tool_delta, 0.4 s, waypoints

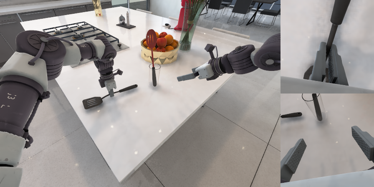R 230 354 495, -45 67 59, 79 0 61, 104. L -168 518 511, 0 100 0, 50 0 -87, 8. Head 4 44. Camera 533, 0 70 72, 100 0 0

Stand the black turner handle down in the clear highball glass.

R500500500 L523506366536496540492
